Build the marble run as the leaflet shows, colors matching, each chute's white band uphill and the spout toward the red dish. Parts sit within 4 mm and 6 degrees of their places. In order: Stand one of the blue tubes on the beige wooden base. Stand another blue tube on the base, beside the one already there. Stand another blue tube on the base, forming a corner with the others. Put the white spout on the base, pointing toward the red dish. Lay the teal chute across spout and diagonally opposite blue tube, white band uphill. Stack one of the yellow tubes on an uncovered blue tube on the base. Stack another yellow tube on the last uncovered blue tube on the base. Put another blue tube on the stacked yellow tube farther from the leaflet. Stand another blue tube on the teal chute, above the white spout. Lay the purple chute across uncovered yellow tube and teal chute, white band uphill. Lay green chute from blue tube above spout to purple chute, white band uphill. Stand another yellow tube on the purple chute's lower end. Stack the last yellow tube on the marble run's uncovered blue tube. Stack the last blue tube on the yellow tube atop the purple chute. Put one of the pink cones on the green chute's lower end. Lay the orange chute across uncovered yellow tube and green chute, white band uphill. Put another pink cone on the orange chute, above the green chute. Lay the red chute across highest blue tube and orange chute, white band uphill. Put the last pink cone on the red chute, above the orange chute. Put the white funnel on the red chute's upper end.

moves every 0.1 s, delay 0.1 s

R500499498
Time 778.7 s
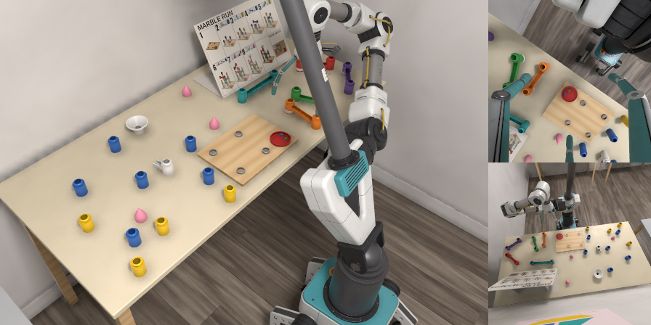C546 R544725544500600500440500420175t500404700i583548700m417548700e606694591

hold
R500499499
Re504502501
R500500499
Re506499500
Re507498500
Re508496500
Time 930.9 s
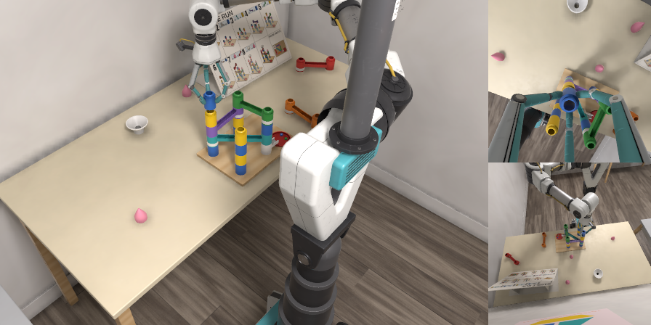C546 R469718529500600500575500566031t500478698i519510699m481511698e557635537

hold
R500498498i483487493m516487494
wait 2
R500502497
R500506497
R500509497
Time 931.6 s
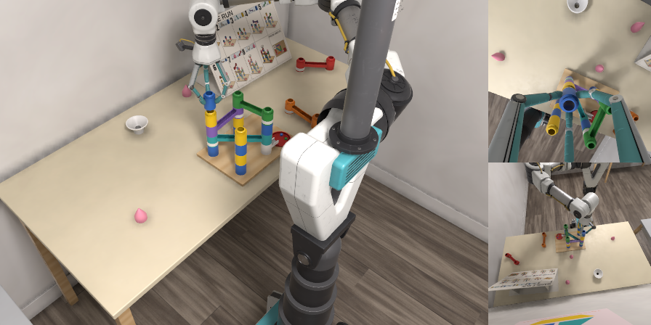C546 R469719529500600500575500566031t500478699i518510699m481510698e557635537

R500510498
R500509499
R500508499
R500507499i484487494
R501506498
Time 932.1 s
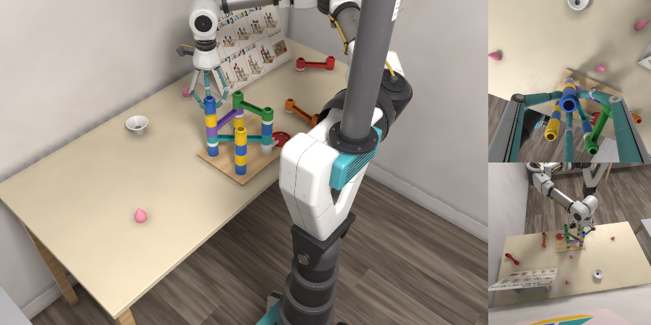C546 R469723528500600500575500566031t500478699i518510699m481510698e556637538

hold
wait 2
Rt500511497i488490495m512490496
R500498499t500504499i496496499m504497499
R500497499t500499500i501500500m499500500
Rt500499500i501501500m499501500
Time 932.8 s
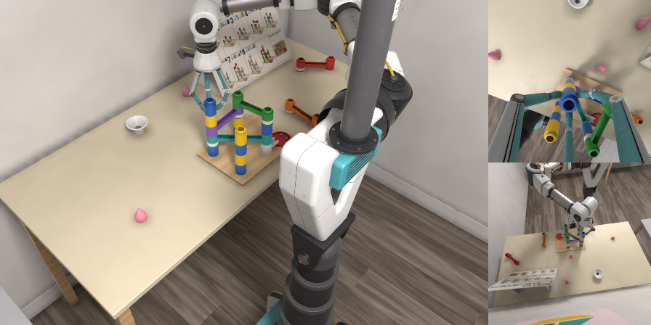C546 R469725528500600500575500566031t500477699i519510699m480510698e557637538

R500495498t500499500i501501500m499501500
R500491498t500498500i502501500m498501500
R500477498t500494500i506503500m495503500
R498463496t500491500i508505500m493505500
R489459485i507505500m494504500
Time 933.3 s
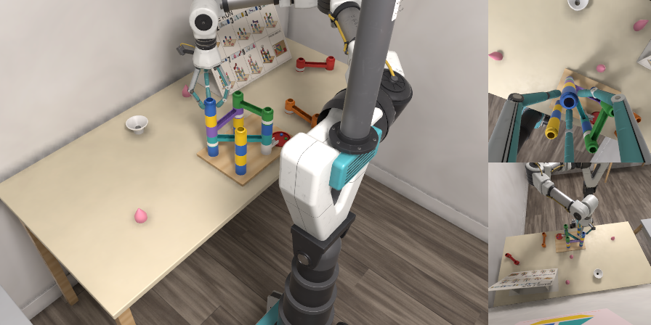C546 R469722528500600500575500566040t500473699i522512699m477512699e557636538

R479466471m496503501e478482492
R469487458t500499501
R464507452
R463524448
R462532448
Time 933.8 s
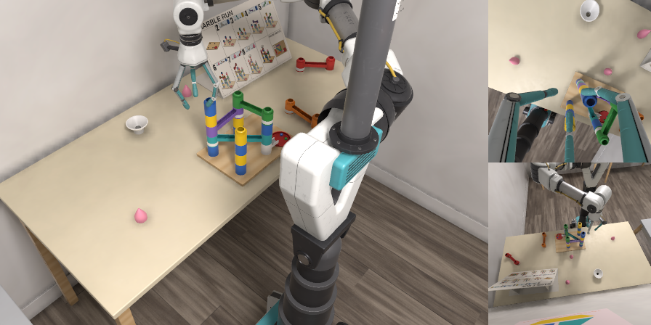C546 R459713515501600500575499566056t500465700i529517699m470517700e547631534

R462534448
R463535449e452514482
R463535449
R463535449
R463535449
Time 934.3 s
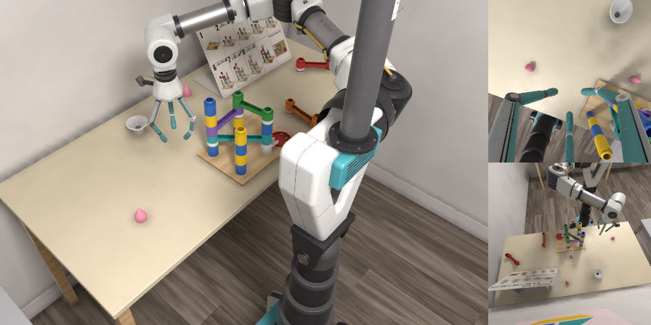C546 R445726496501600500575499566056t500466700i529517699m470517700e526636527

R463535449
R463535449
R463535449
R463535449
R464536451
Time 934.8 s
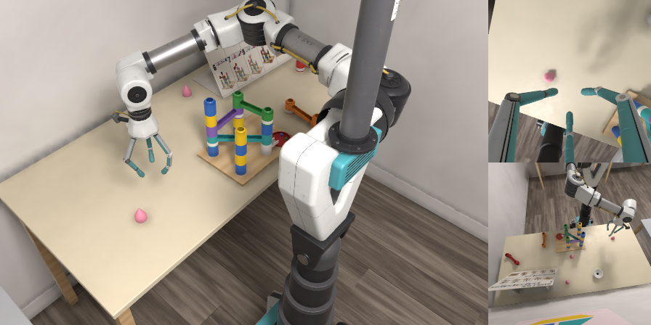C546 R428743473501600500575499566056t500466700i529517699m470517700e505646514

R470535458
R478533469
R488527482
R495520491
R499512496
